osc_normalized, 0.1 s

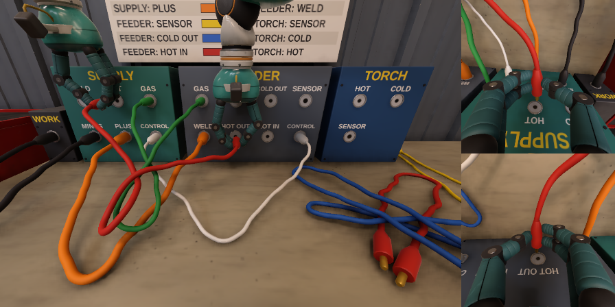R 571 -10 85, 11 0 -99, -2 100 0, 12, tips 0 -17 145, 12 12 146, -12 11 146. L 567 276 172, 12 1 -99, -3 100 1, 11, tips 0 12 142, 12 -16 146, -12 -16 145. Base. Head 0 23. Camera 201 0 209, 92 0 -39, 0 -100 0

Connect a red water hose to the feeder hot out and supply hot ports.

[0.000, 0.000, 0.000, 0.000, 0.000, 0.000, 1.00, 0.000, 0.000, 0.000, 0.000, 0.000, 0.000, 0.000, 0.000, 0.000, 0.003, 0.000, 0.000, 0.000, 0.000, 0.000, 1.00, 0.000, 0.000, 0.000, 0.000, 0.000, 0.000, 0.000, 0.000, 0.000, 0.000, 0.000, 0.000, 0.000, 0.000]
